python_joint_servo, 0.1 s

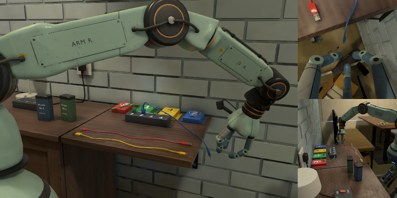R joints 58 64 53 30 74 -14, 369 -482 793, 19 37 -91, 57 -80 -21, 29, tips 0 -23 147, 20 11 147, -20 11 147. Torso joints 229. Base. Camera -418 -411 1159, 94 22 -26, 23 -97 1
arm.servo_j([1.011, 1.110, 0.927, 0.527, 1.300, -0.248])
arm.gripper.move(0.029)
arm.move_thumb(0.000, -0.023, 0.147)
arm.move_index(0.020, 0.011, 0.147)
arm.move_middle(-0.020, 0.011, 0.147)
torso.move(0.229)
base.move(0.000, 0.000, 0.000)

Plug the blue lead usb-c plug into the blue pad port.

arm.servo_j([0.987, 1.045, 1.007, 0.455, 1.213, -0.209])
arm.move_index(0.019, 0.011, 0.147)
arm.move_middle(-0.019, 0.011, 0.147)
